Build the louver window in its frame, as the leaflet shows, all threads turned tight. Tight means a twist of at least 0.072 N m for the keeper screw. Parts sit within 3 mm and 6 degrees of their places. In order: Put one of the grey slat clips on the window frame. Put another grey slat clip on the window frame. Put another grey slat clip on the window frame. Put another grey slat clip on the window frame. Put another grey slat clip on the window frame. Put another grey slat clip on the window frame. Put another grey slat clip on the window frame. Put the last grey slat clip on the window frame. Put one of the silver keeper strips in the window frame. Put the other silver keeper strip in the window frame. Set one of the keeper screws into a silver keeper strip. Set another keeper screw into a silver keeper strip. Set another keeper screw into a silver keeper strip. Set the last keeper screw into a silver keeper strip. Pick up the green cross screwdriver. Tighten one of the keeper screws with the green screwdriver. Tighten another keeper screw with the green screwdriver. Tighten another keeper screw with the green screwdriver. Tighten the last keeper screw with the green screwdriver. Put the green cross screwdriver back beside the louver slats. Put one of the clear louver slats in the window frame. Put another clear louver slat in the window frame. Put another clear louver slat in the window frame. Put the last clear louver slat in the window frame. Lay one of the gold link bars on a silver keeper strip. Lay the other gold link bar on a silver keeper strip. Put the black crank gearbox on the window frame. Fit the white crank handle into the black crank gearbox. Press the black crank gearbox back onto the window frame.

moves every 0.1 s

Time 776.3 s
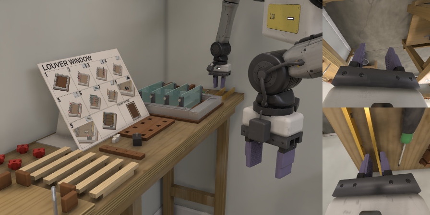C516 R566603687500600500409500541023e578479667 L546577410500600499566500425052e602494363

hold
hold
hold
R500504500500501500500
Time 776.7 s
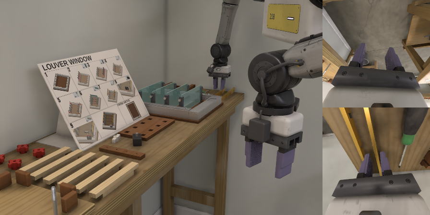C516 R566605687500600500409500541023e577480667 L546577410500600499566500425052e602494363

R500508500
R500511500
R499511501
R499511501
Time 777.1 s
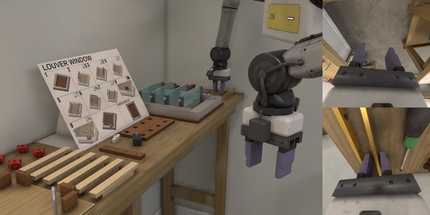C516 R565609687500600500409500542023e577484667 L546577410500600499566500425052e602494363

R500510500
R500507500
R500505501
hold
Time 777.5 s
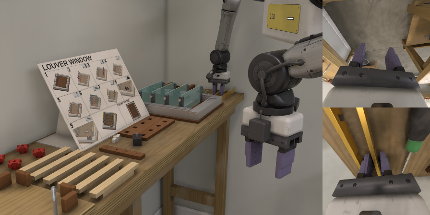C516 R565612687500600500409500542023e577487667 L546577410500600499566500425052e602494363

hold
hold
R500500500500500500493
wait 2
R500500500500500500493
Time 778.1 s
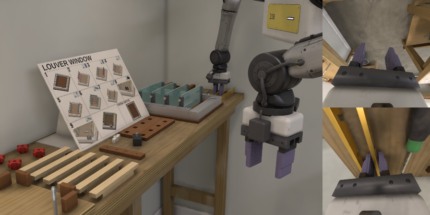C516 R565612687500600500409500542016e577488667 L546577410500600499566500425052e602494363

hold
R500500500500500500496
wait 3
R500500500500500500497
hold
hold
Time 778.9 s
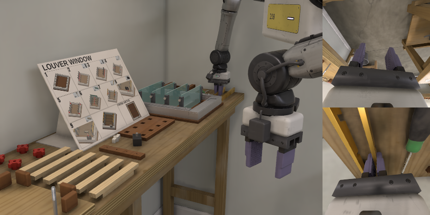C516 R565612687500600500409500542008e577488667 L546577410500600499566500425052e602494363

R500495499
R500488499
R499481499
R498476498500499500500
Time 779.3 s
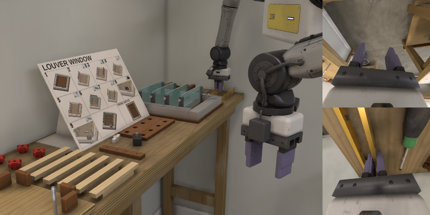C516 R565607687500600500409500542008e577483667 L546577410500600499566500425052e602494363

R495471496500495500500
R494466495500492500500
R490463494500488500500
R488464493500486500500e504468493
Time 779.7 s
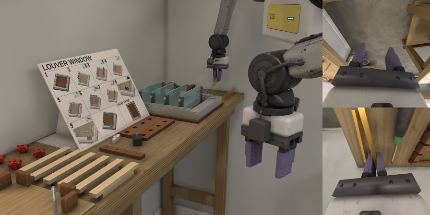C516 R562592684500600500404500529008e577470665 L546577410500600499566500425052e602494363

R485473492500484500500
R483484491500483500500
R481493491499483500500
R480498491499483500500
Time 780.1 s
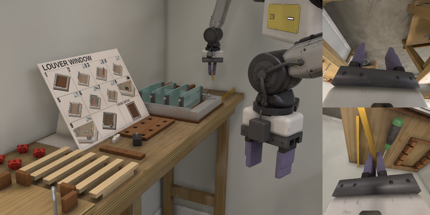C516 R554586681500600500400500504008e577463663 L546577410500600499566500425052e602494363

R481500491500483500500
R481501491500483500500
R481500490500483500500
R481499490500483500500
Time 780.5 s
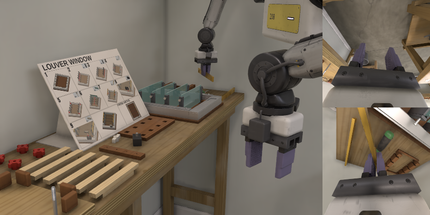C516 R546586676500600500402500479008e573464663 L546577410500600499566499425052e602494363

R481499490500483500500
R482499491500483500500
R482499491500483500500
R481499491500483500500
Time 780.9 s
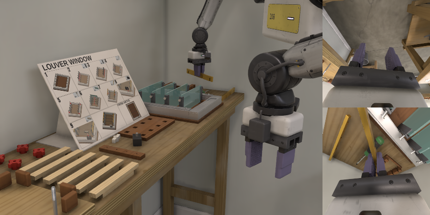C516 R540586673500600500410500457008e572465663 L546577410500600499566499425052e602494363

R481500491500484500500
R481500491500484500500
R482500492500484500500
R482500492500484500500
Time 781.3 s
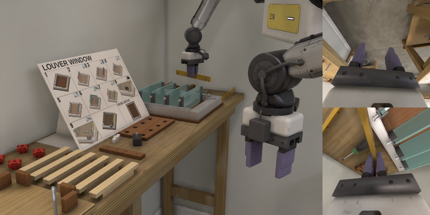C516 R532586669500600500423500437008e571468664 L546577410500600499566500425052e602494363

R483500492500485500500
R485499493500486500500
R486499494500487500500
R487499495500489500500
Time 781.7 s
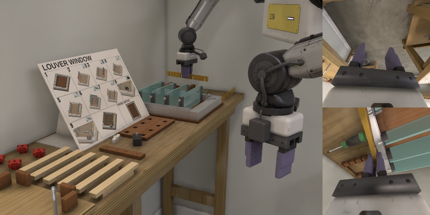C516 R524586666501600500439500420008e571472665 L546577410500600499566500425052e602494363

R488499495500490501500
R490500495500491501500
R491502495500491500500
R492504496500493500500
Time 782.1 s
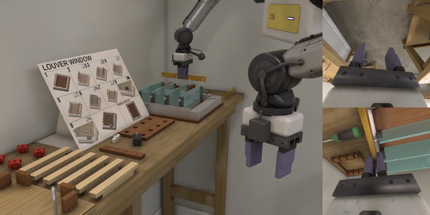C516 R520586664500600500451500413008e570475665 L546577410500600499566500425052e602494363

R495507498500496500500
R499510499500498500500
R500510500
R499507500
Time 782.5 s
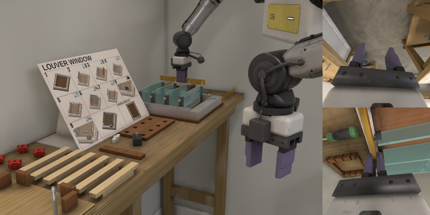C516 R519590663500600500453500412008e570480666 L546577410500600499566500425052e602494363

hold
hold
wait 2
R500500501
R500501502
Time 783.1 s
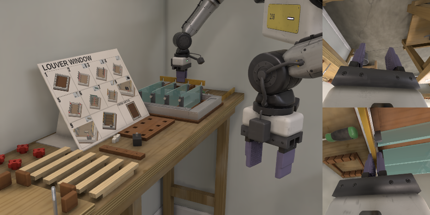C516 R519590663500600500453500412008e570481666 L546577410500600499566500425052e602494363

R500503501
R501503500
R500503500
R500502500
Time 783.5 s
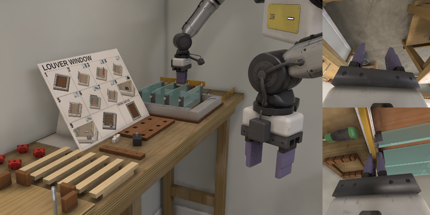C516 R519592664500600500453500412008e570482666 L546577410500600499566500425052e602494363

hold
R499501499
R499501500
R500502500
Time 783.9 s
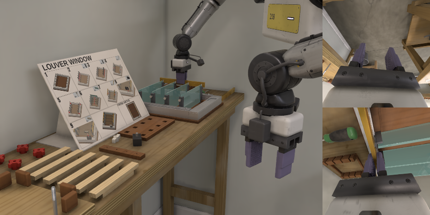C516 R519592663500600500453500412008e570483666 L546577410500600499566500425052e602494363

R500503500
R500503500
R500503500
R500502500
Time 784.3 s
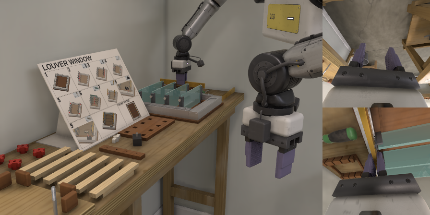C516 R519594664500600500453500412008e570484666 L546577410500600499566500425052e602494363

hold
hold
R500500500
R500501500
R500503500
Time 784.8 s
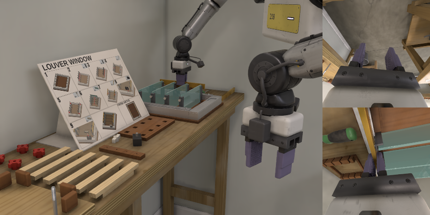C516 R519594664500600500453500412008e570484666 L546577410500600499566500425052e602494363

R500503499
R500503499
R500502500
R500503500
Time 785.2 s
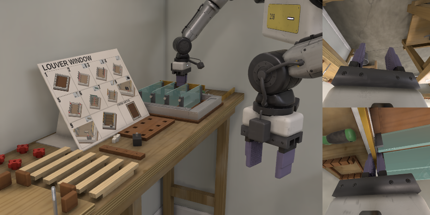C516 R519596663500600500453500412008e570486666 L546577410500600499566500425052e602494363

R500503500
R500503500
R500502500
R500503500
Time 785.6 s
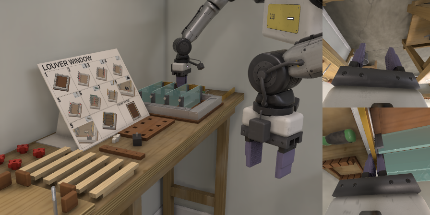C516 R519597663500600500453500412008e570487666 L546577410500600499566500425052e602494363

R500504500
R500500499500500500500
hold
hold
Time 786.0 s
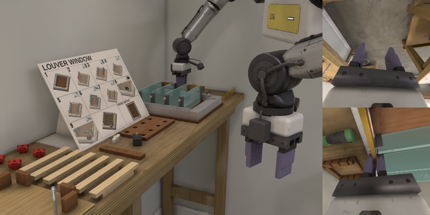C516 R519597663501600500453500412008e570487666 L546577410500600499566500425052e602494363

R500500500
hold
hold
R500500500500500500514
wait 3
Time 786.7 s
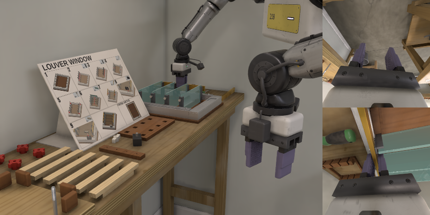C516 R519597663501600500453500412017e570487666 L546577410500600499566500425052e602494363

hold
hold
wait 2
R499495500
R499489500
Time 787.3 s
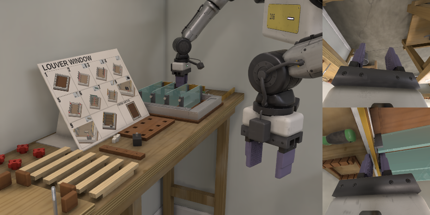C516 R519595663501600500453500412022e570487666 L546577410500600499566500425052e602494363

R500481500
R501477501500501500500
R505477502500505500500
R511482504500509500500
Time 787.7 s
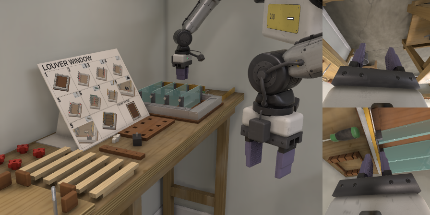C516 R520586664500600500449500414022e570477665 L546577410500600499566500425052e602494363

R517491506500514500500
R520499507500517500500
R521502507500518500500
R521502507500518500500
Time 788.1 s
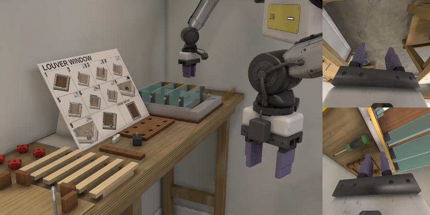C516 R529585667500600500430500429022e571470664 L546577410500600499566500425052e602494363

R521502507500518500500
R520503507500517500500
R521503507499517500500
R522503507500518500500
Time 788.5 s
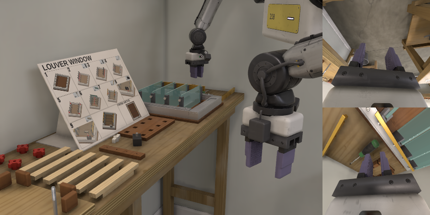C516 R538587670500600499413500450022e571467663 L546577410500600499566500425052e602494363

R521502508500518500500
R521503508500517500500
R521502508500518500500
R521502507500518500500
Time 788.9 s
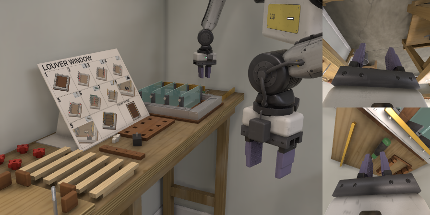C516 R547588673500600500403500475022e572465663 L546577410500600499566500425052e602494363

R520502507500518500500
R520503507500517500500
R521503507500517500500
R521503507500518500500
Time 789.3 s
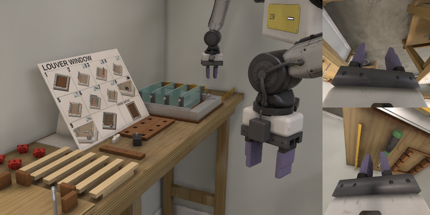C516 R555589676500600500400500500022e574464663 L546577410500600499566500425052e602494363

R522502507500518500500
R522503507500518500500
R521503507500518499500
R521504507500517499500
